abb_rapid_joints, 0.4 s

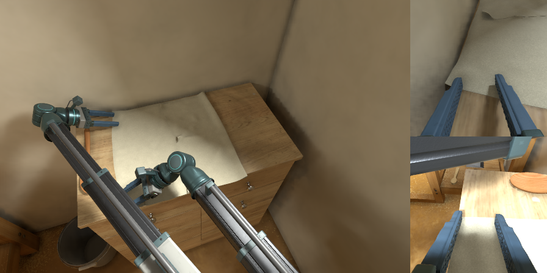R joints -64 158 158 55 -73 102, 231 618 896, -57 61 -55, 73 68 -1, 48. L joints 71 227 230 56 -102 82, 494 874 895, 70 -46 -55, -55 -83 -1, 48. Torso joints 538. Camera 68 258 1624, 56 26 -79, 44 -90 1
T_ROB_R: MoveAbsJ [-63.7,157.8,157.8,55.1,-73.0,101.8], vmax, fine, tool0;
T_ROB_R: g_MoveTo 48.3;
T_ROB_L: MoveAbsJ [71.1,227.3,230.4,55.9,-102.0,81.5], vmax, fine, tool0;
T_ROB_L: g_MoveTo 48.1;
Set_torso [538.1];

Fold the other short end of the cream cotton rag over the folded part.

T_ROB_R: MoveAbsJ [-63.9,158.0,158.0,54.4,-72.8,101.7], vmax, fine, tool0;
T_ROB_L: MoveAbsJ [71.1,227.3,230.5,55.7,-101.9,81.4], vmax, fine, tool0;
